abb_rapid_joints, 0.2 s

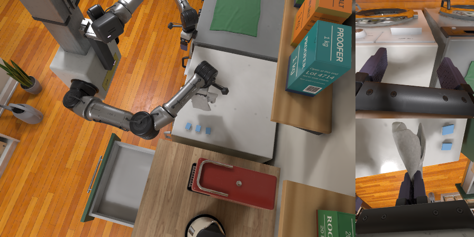R joints 104 14 -84 71 100 -103 -121, 590 -43 1067, 0 0 -100, -2 -100 0, 4. L joints 120 60 -115 118 104 -85 43, 445 298 972, 0 0 -100, 19 98 0, 94. Torso joints 370. Base. Camera 598 -535 2036, -8 32 -94, 97 24 0
T_ROB_R: MoveAbsJ [104.0,14.3,-84.0,71.0,100.2,-103.1,-120.5], vmax, fine, tool0;
T_ROB_R: g_MoveTo 3.8;
T_ROB_L: MoveAbsJ [120.5,59.8,-114.6,117.7,104.3,-85.1,43.0], vmax, fine, tool0;
T_ROB_L: g_MoveTo 94.0;
Set_torso [370.1];
Set_base [0.0,0.0,0.0];

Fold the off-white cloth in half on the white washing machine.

T_ROB_R: MoveAbsJ [104.0,14.3,-84.0,71.0,100.2,-103.1,-120.6], vmax, fine, tool0;
T_ROB_R: g_MoveTo 0.0;
Set_base [0.1,0.1,0.0];
